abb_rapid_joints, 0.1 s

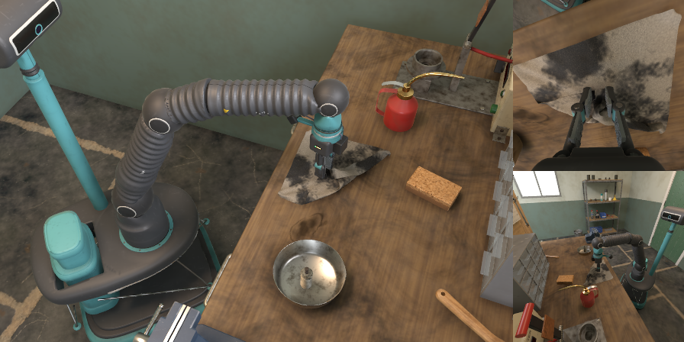R joints 32 20 64 0 97 27, 530 -295 838, 0 0 -100, 85 52 0, 23. Torso joints 148. Camera 135 -962 1804, 19 59 -78, 93 -37 -5
MoveAbsJ [32.1,19.7,63.5,-0.1,96.8,26.7], vmax, fine, tool0;
g_MoveTo 23.0;
Set_torso [148.2];

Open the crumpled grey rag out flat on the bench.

MoveAbsJ [31.7,20.0,63.2,-0.1,96.9,27.0], vmax, fine, tool0;
g_MoveTo 13.0;
